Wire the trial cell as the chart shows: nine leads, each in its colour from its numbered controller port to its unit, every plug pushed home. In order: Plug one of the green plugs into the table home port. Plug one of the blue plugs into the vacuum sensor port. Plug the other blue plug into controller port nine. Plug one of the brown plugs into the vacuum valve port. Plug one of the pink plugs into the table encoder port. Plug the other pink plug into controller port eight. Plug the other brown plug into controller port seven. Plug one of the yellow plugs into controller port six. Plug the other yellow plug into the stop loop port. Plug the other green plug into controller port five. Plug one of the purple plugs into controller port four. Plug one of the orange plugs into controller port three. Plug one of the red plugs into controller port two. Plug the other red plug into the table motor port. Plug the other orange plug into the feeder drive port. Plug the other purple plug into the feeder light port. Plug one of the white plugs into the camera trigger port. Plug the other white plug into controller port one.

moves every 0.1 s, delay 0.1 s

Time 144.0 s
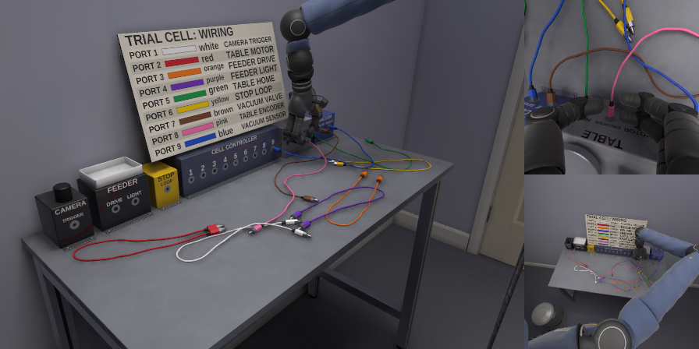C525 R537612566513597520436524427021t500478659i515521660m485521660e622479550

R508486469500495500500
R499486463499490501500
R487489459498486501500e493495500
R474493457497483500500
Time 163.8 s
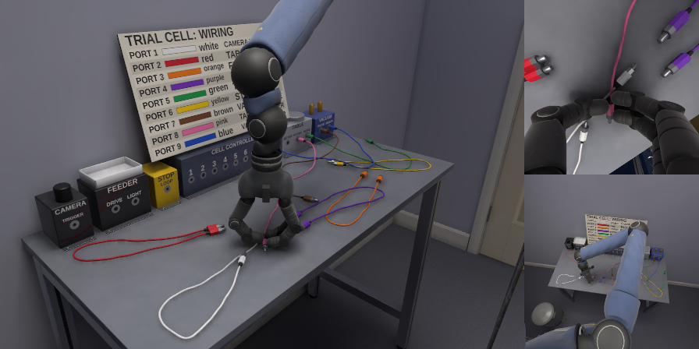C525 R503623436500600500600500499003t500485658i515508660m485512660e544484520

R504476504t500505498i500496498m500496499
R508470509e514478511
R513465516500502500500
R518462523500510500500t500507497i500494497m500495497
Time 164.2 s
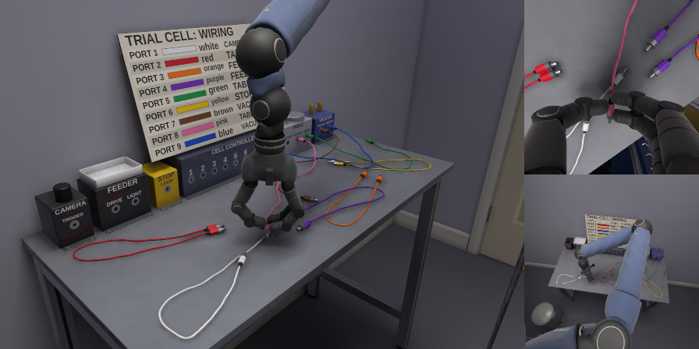C525 R506613439500600500600500499003t500485659i515508660m485512660e551475525

R523461529500519499500
R526461533500531499500t500508496m500494497e549479526
R528461534500541499500i500493496e554479526
R530462534500544499500t500509495i500492496m500493497e558483524
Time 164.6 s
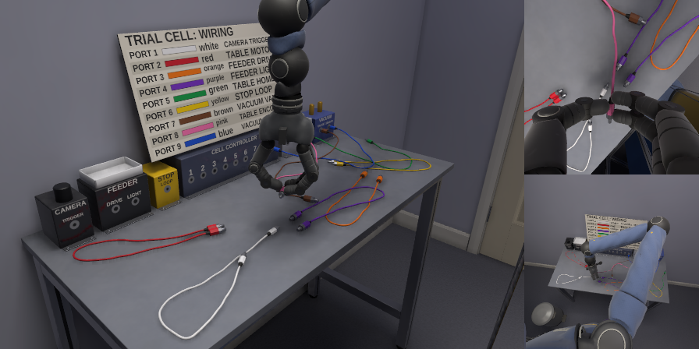C525 R516596453499600499593500464003t500485659i515509661m485512660e573465537

R531463534501545499500e561487523
R531465536501546499500i500491495m500492496e563490520
R529467538500545499500t500510494m500491496e564492516
R528473543500545499500e566498513
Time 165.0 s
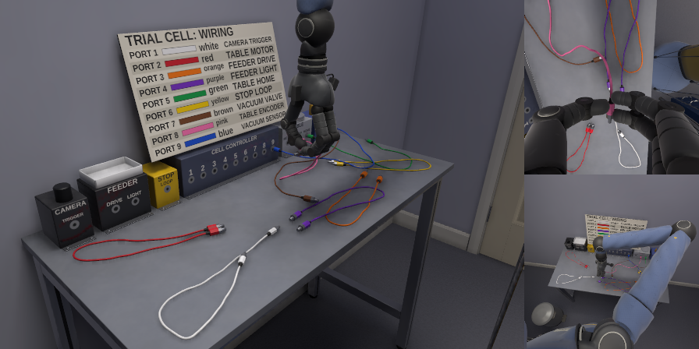C525 R529580469499600500549500413003t500485659i515508661m485512660e601460546

R527481547500545499500t500511493i500490494m500490495e566505510
R522492552501545499500e561511508
R516502554501544499500t500512493i500489494e550514504
R509513554503545498500e532512502
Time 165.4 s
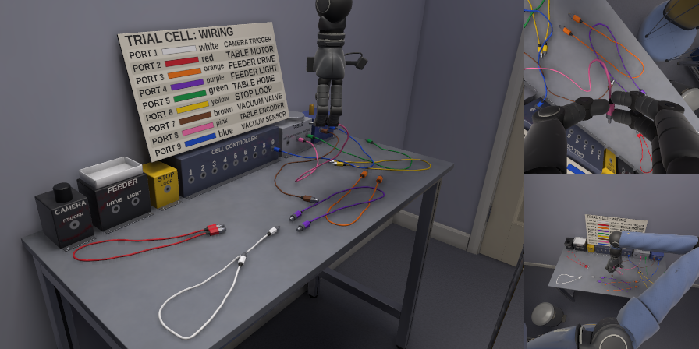C525 R539574491499600499483499401002t500485659i515508661m485512661e628464549

R502520552506542497500t500513492m500489494
R492526548508530496500t500514492i500488493
R484531543508518495500
R476536535508508494500t500515491i500487492m500488493
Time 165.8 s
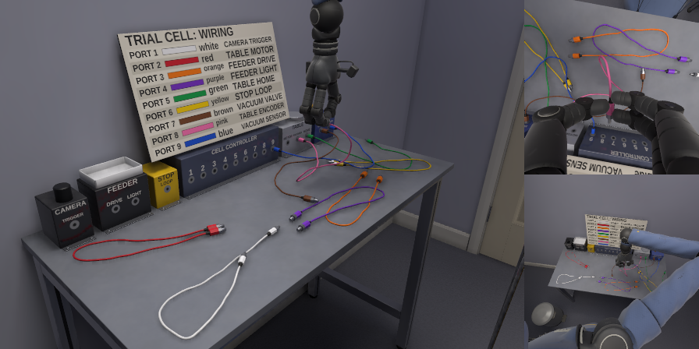C525 R538584513506600505436508424002t500485659i515508661m485512661e624467550

R470539528508502494500e443505495
R468541521508500495500t500516490i500486492m500487493e440509492
R469542516507499495500e442512490
R473539514505499497500t500517489i500486491m500486492
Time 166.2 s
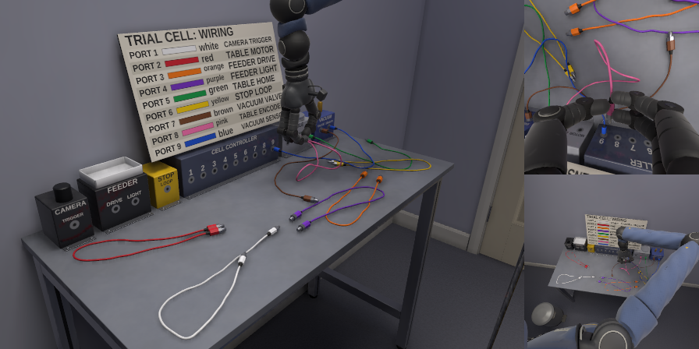C525 R525602526516598514433521428002t500486659i515508661m485512661e599470546

R477532513
R481522513t500518488i500485490m500485491
R483511512
R487504510
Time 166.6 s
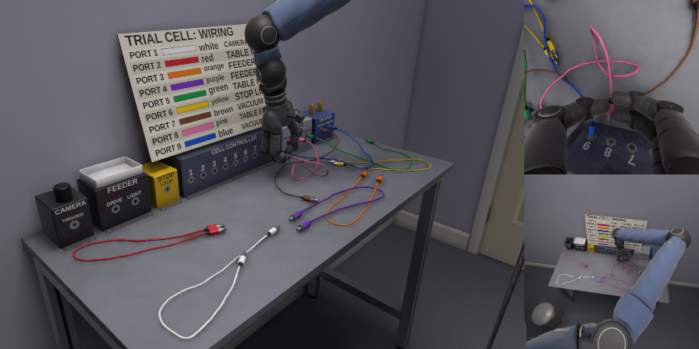C525 R515615532518597517434525429002t500486660i515508661m485512661e588475543

R491500507
R494499504
R496499502
R498499501
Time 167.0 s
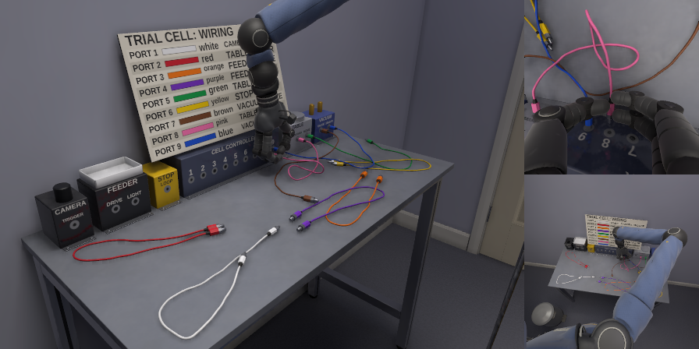C525 R511616535517597517434524429002t500486660i515508661m485512661e586476543

R499498500
hold
R500498499
hold
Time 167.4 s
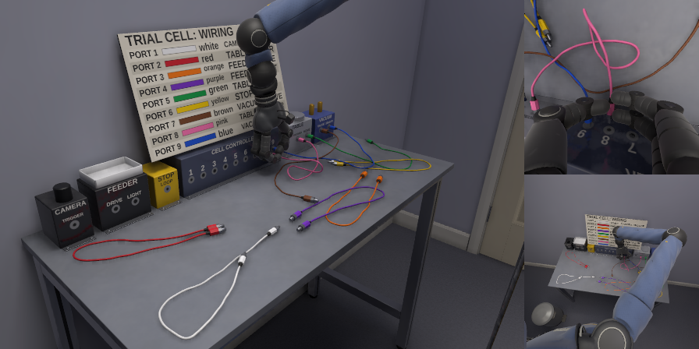C525 R511616536517597518434524429002t500486660i515508661m485512661e586476543

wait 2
R500498500501500501500
R498497502
R497497503501499501500
R496498502e495499498
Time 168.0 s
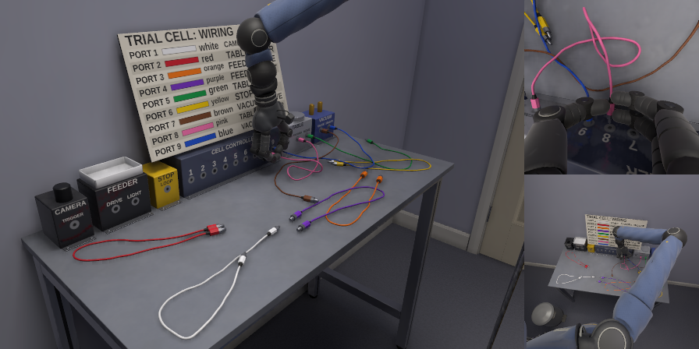C525 R510615537516597519434524428002t500486660i515508661m485512661e586476543

R497499502
R497498502
R497497503
R496498503
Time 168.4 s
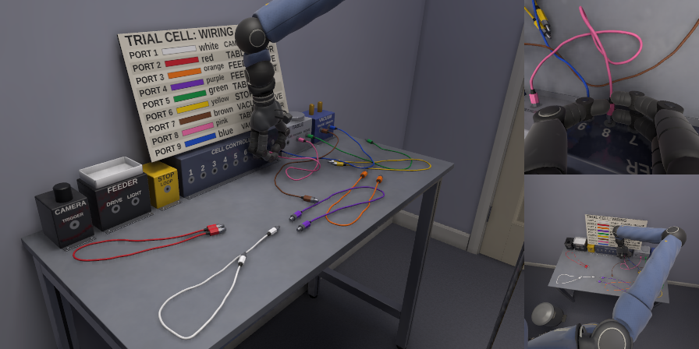C525 R508616538515597519435524428002t500486660i515508661m485512661e585475542

R496498503
R495498504
R495498504
R494498505
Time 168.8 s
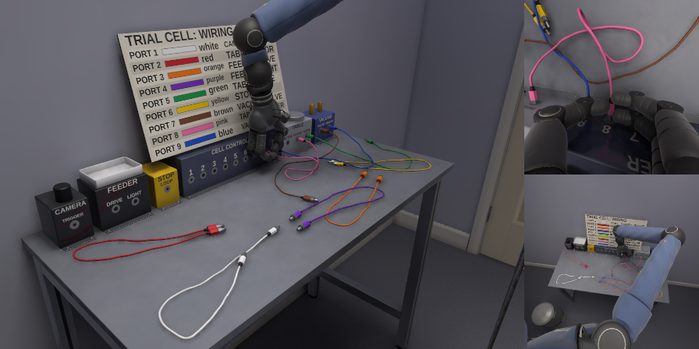C525 R507616539516597519435524428002t500486660i515508661m485512661e584475542

R493497506
R493497505
R492497507
R501498499
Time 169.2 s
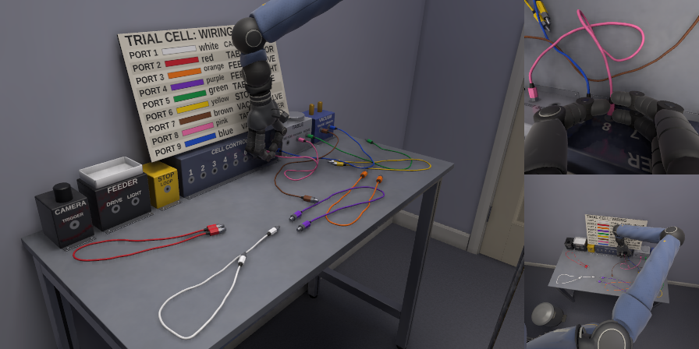C525 R506616540516597519435524428001t500486659i515508661m485512661e583476542

hold
hold
hold
hold
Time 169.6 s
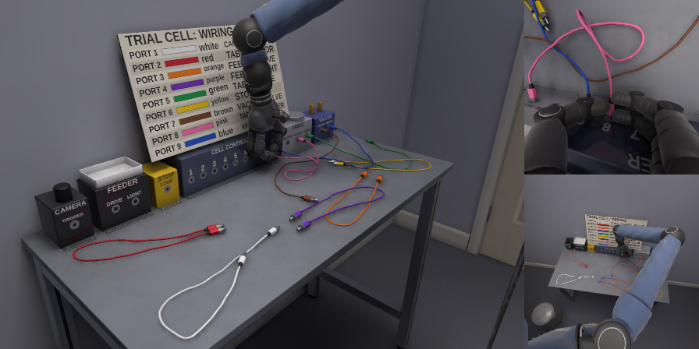C525 R506616540515597519435524428001t500486660i515508661m485512661e584475542

hold
R500497499
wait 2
Rt500516489i500486491m500486492
R500496498t500507494i500496495m500495495
Rt500496498i500508498m500505499
